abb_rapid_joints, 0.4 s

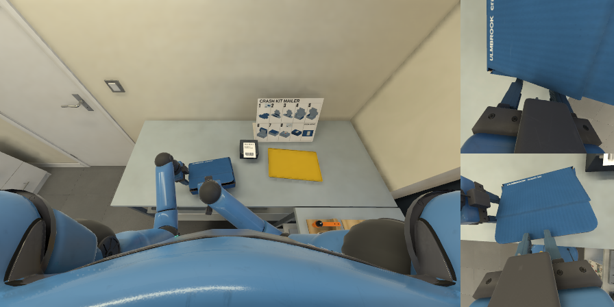R joints -57 0 116 -17 -93 42, 359 98 201, 45 14 -88, 20 -98 -6, 29. L joints 13 1 98 13 -99 -91, 440 245 91, 4 -21 -98, -99 -17 -1, 56. Torso joints 843. Base. Head 0 58. Camera 94 -2 905, 53 0 -85, 0 -100 0
T_ROB_R: MoveAbsJ [-57.2,-0.5,115.9,-17.4,-93.1,42.2], vmax, fine, tool0;
T_ROB_R: g_MoveTo 28.8;
T_ROB_L: MoveAbsJ [12.5,0.9,98.0,12.9,-99.1,-90.6], vmax, fine, tool0;
T_ROB_L: g_MoveTo 55.6;
Set_torso [842.9];
Set_base [0.0,0.0,0.0];
Set_head [0.0,58.0];

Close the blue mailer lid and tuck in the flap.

T_ROB_R: MoveAbsJ [-56.8,-5.9,115.3,-17.2,-79.4,42.6], vmax, fine, tool0;
T_ROB_R: g_MoveTo 28.4;
T_ROB_L: MoveAbsJ [12.2,0.9,96.6,12.2,-98.0,-90.6], vmax, fine, tool0;
T_ROB_L: g_MoveTo 56.1;
Set_torso [842.1];
Set_base [0.1,-0.1,0.0];
